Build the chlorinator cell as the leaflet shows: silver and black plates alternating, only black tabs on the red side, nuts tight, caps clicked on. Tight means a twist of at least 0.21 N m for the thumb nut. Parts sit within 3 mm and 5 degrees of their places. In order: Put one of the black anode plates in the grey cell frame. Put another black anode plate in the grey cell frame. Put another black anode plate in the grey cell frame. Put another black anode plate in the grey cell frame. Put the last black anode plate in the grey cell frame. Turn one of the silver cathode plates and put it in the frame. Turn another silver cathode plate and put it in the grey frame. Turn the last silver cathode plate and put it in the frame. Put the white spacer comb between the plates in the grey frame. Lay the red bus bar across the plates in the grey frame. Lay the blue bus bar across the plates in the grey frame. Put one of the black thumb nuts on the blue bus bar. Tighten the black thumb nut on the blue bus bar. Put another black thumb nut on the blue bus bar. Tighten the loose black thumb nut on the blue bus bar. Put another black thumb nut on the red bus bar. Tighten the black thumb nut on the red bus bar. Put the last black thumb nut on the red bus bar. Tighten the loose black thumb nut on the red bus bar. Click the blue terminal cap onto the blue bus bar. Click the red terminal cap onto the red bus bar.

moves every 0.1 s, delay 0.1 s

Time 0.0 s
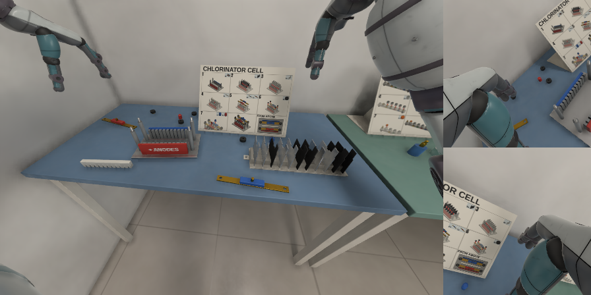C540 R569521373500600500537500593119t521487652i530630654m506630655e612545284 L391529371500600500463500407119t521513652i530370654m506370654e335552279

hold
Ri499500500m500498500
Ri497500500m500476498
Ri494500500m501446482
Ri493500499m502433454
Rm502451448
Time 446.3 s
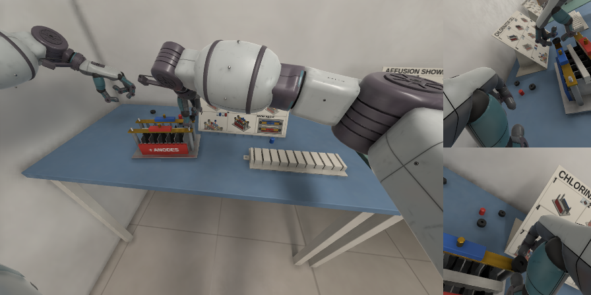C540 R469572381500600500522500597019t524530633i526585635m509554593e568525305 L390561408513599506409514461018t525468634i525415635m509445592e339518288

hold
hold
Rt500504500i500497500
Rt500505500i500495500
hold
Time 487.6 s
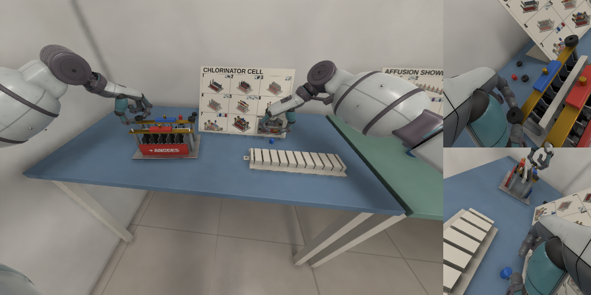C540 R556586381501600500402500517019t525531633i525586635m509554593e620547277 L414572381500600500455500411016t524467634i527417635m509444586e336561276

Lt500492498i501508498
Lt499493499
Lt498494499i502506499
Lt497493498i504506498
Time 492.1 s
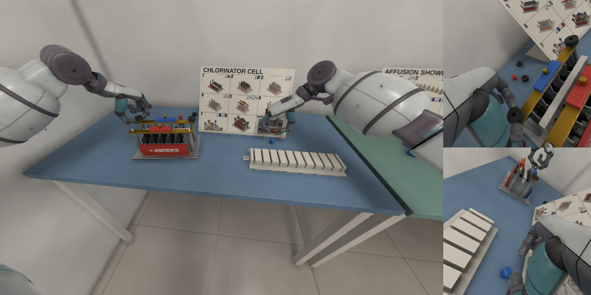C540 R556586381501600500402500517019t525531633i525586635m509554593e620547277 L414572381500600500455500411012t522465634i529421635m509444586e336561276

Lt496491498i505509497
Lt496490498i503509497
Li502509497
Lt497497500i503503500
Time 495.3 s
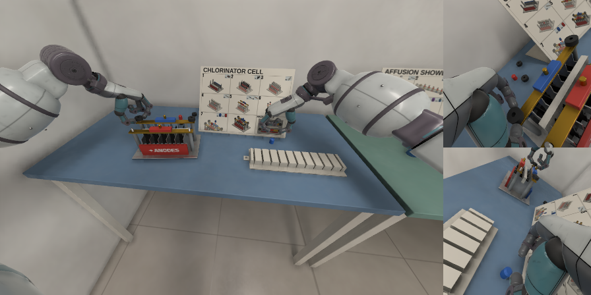C540 R556586381501600500402500517019t525531633i525586635m509554593e620547277 L414572381500600500455500411016t524467633i528417635m509444586e336561276

Lt501493499i500509498
Lt500493499
Lt498494499i501506498
Lt497494498i503506498
Lt496493498i505506498
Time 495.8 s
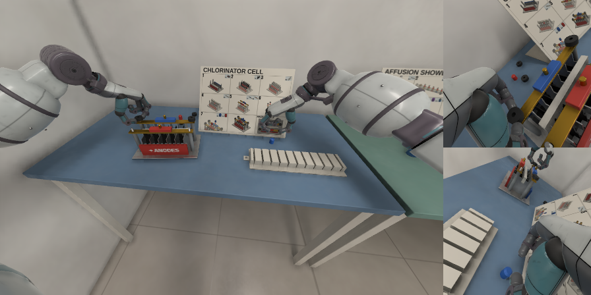C540 R556586381501600500402500517019t525531633i525586635m509554593e620547277 L414572381500600500455500411012t524465634i526421635m509444586e336561276

Lt495492498i506507498
Lt495492498i506508498
Lt495491498i504509497
Lt496491499i502509498
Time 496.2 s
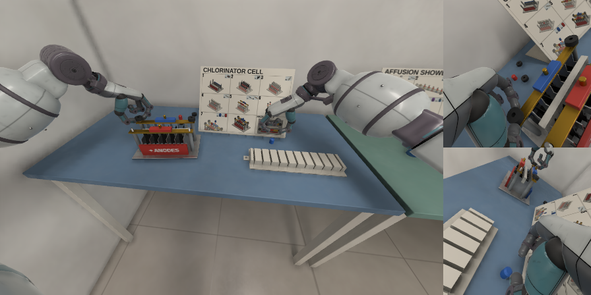C540 R556586381501600500402500517019t525531633i525586635m509554593e620547277 L414572381500600500455500411010t518463633i534422635m509444586e336561276

Lt498491499i501508498
Lt497498500i503502500
Lt496501499i503499499
Lt496503499i502498499
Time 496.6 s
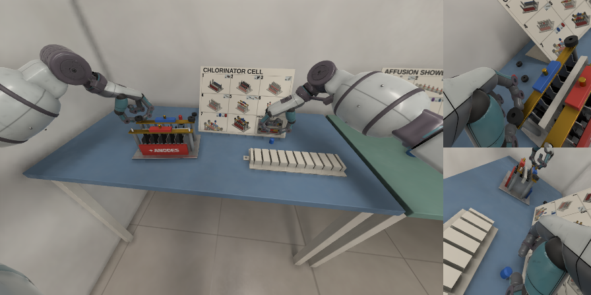C540 R556586381501600500402500517019t525531633i525586635m509554593e620547277 L414572381500600500455500411005t511460634i540425635m509444586e336561276

Lt500504500i499496500
Lt507505500i493494500
Lt514505500i488494500
Lt515504500i487496500
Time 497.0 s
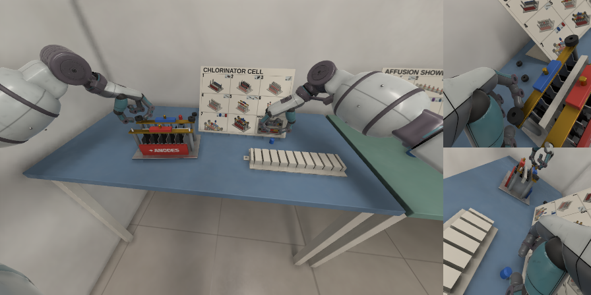C540 R556586381501600500402500517019t525531633i525586635m509554593e620547277 L414572381500600500455500411011t511464633i540421635m509444586e336561276

Lt510501500i491500500
Lt504497500i496505499
Lt501493499i499508498
Lt499493498i501508498
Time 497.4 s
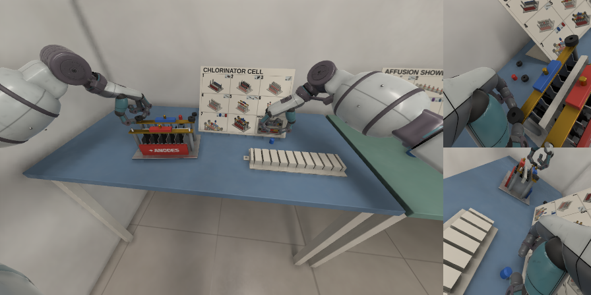C540 R556586381501600500402500517019t525531633i525586635m509554593e620547277 L414572381500600500455500411015t525467633i526419635m509444586e336561276

hold
Lt498494498i503506498
Lt497493498i504507498
Lt495493499i505507498
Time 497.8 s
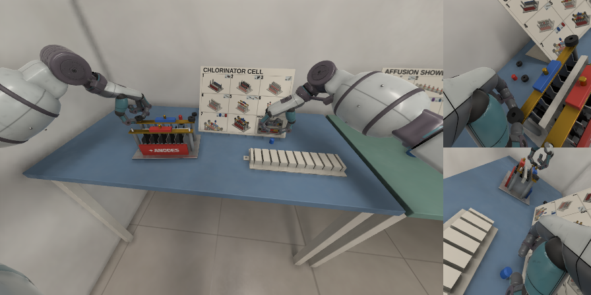C540 R556586381501600500402500517019t525531633i525586635m509554593e620547277 L414572381500600500455500411012t524465633i528421635m509444586e336561276

L500501500t494492498i505508497
Lt495491498i505509497
Lt496491498i504509497
Lt497491499i502509498
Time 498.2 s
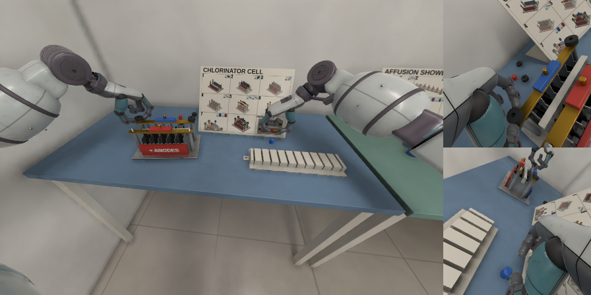C540 R556586381501600500402500517019t525531633i525586635m509554593e620547277 L414572381500600500455500411009t515462633i536423635m509444586e336561276

Lt496497500i502504500
Lt497500500i503501500
Lt497502500i503498500
Lt499504500i501497499
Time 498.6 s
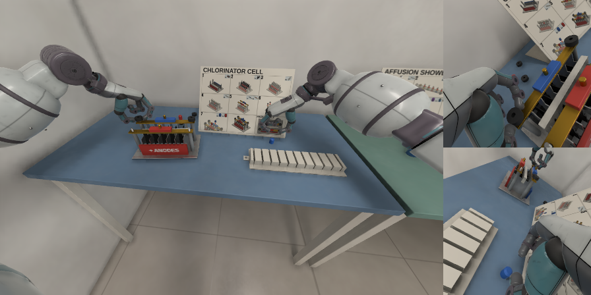C540 R556586381501600500402500517019t525531633i525586635m509554593e620547277 L414572381500600500455500411006t510461634i542425635m509444586e336561276

Lt504505500i495495500
Lt511505500i489494500
Lt515504500i486495500
Lt512502499i489498499
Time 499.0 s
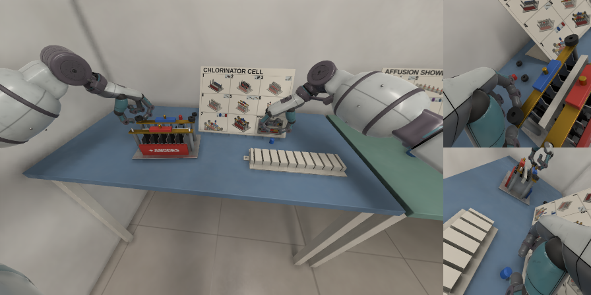C540 R556586381501600500402500517019t525531633i525586635m509554593e620547277 L414573381500600500455500411014t516466634i535418635m509444586e336561276

Lt507498499i495503499
Lt502495499i498507499
Lt501492499i500508499
Lt499493499i501507499
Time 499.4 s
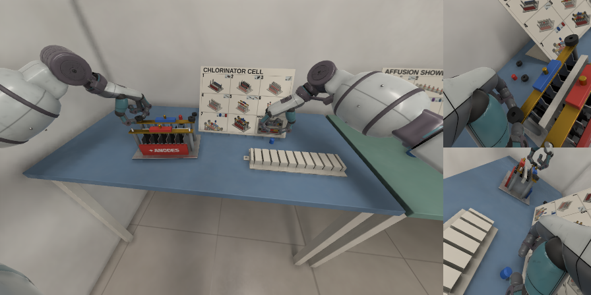C540 R556586381501600500402500517019t525531633i525586635m509554593e620547277 L414573381500600500455500411013t525466633i526420635m509444586e336562276

Li502506498
Lt497493498i503506497
Lt496493498i505507498
Lt495492498i506508498
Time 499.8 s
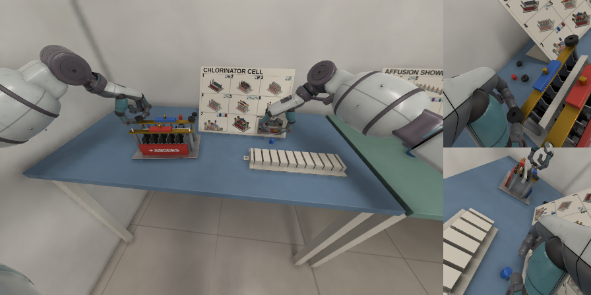C540 R556586381501600500402500517019t525531633i525586635m509554593e620547277 L414572381500600500455500411012t522465634i528421635m509444586e336561276

Lt495491498i506508498
Lt496491498i504509497
Lt497490498i502509497
Li501508497
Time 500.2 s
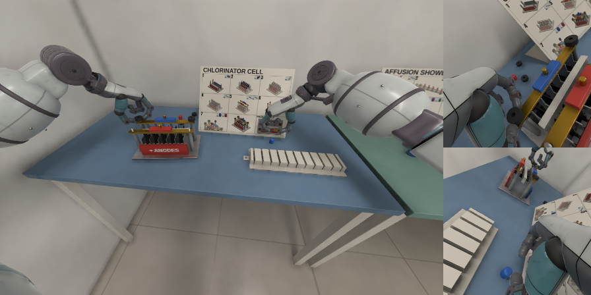C540 R556586381501600500402500517019t525531633i525586635m509554593e620547277 L414572381500600500455500411007t514462633i537424635m509444586e336561276

Lt497499500i503502500
Lt496502500i503498500
Lt497503500
Lt502504500i498495499
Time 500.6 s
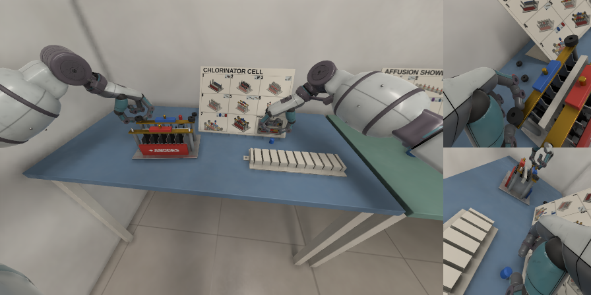C540 R556586381501600500402500517019t525531633i525586635m509554593e620547277 L414573381500600500455500411006t509461633i542424635m509444586e336561276

Lt509505500i492494500
Lt514505500i487494500
Lt513504500i487496500
Lt508500499i492501499
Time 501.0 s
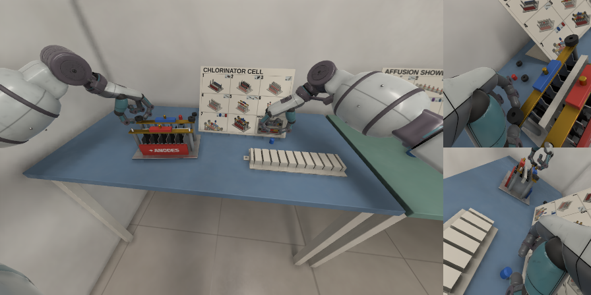C540 R556586381501600500402500517019t525531633i525586635m509554593e620547277 L414573381500600500455500411015t520466633i532417635m509444586e336561276

Lt504496499i497506499
Lt502493499i500509499
Lt500493499i501508499
Lt499493499i502506498
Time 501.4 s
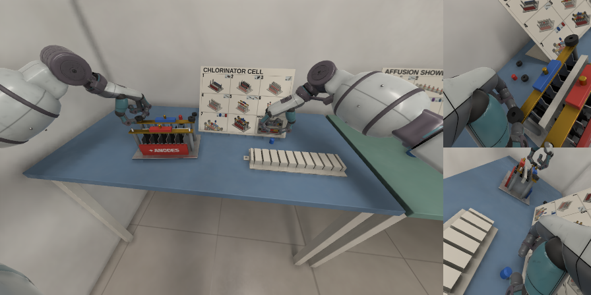C540 R556586381501600500402500517019t525531633i525586635m509554593e620547277 L414573381500600500455500411013t525466633i526421635m509444586e336562276

Lt498493498i503506497
Lt496493498i504506498
Lt495492498i505507498
Lt495492498i505508498
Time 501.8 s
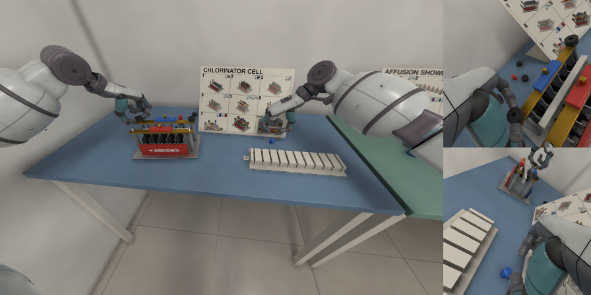C540 R556586381501600500402500517019t525531633i525586635m509554593e620547277 L414573381500600500455500411011t521464634i530421635m509444586e336561276

Lt495491498i504508497
Lt496491498i503509497
Lt498491498i502508497
Lt497498500i503503500
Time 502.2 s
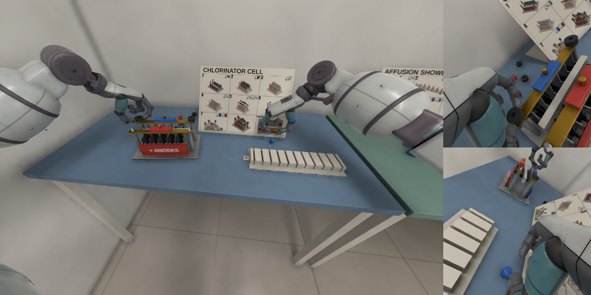C540 R556586381501600500402500517019t525531633i525586635m509554593e620547277 L414572381500600500455500411006t513461633i538424635m509444586e336561276

Lt496501500i503500500
Lt496503500i503498500
Lt499504500i500496500
Lt506505500i494494500
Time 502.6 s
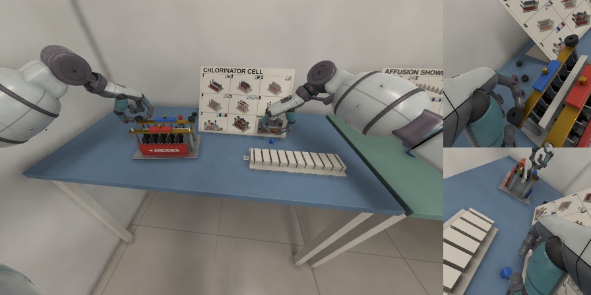C540 R556586380501600500402500517019t525531633i525586635m509554593e620547277 L414573381500600500455500411007t509462633i542424635m509444586e336561276

Lt513505500i489494500
Lt515504500i487495500
Lt510501499i490499499
Lt505497499i495504499
